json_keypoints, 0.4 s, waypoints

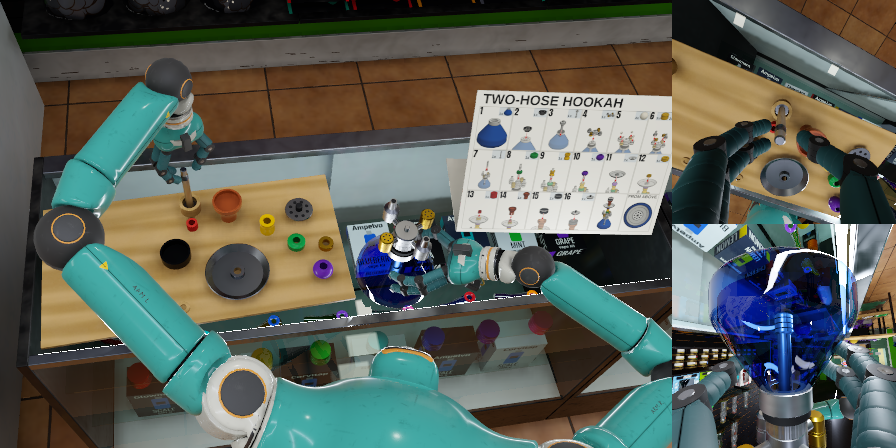R 407 32 87, 8 91 -42, -100 8 -2, 90, tips 0 -52 146, 12 62 148, -12 49 147. L 452 473 142, 1 1 -100, 70 -71 0, 27, tips 0 22 145, 12 -22 147, -12 -22 147. Base. Camera -257 95 1190, 54 6 -84, 22 -97 7
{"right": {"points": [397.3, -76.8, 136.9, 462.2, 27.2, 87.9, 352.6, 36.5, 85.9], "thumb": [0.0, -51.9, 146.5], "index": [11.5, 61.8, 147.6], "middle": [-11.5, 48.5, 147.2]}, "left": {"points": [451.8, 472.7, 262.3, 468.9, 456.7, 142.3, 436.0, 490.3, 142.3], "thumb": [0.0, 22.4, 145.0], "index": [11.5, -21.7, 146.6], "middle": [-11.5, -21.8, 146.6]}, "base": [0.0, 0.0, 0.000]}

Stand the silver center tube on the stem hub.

{"right": {"points": [397.9, -75.3, 129.5, 454.8, 29.0, 78.8, 359.8, 36.6, 77.5], "thumb": [0.0, -34.7, 146.4], "index": [11.5, 47.5, 149.7], "middle": [-11.5, 34.8, 146.7]}, "left": {"points": [452.9, 473.9, 224.5, 466.9, 460.8, 104.6, 440.1, 488.1, 104.5], "thumb": [0.0, 17.4, 145.5], "index": [11.5, -15.3, 146.6], "middle": [-11.5, -15.4, 146.7]}, "base": [-0.2, 0.0, 0.000]}
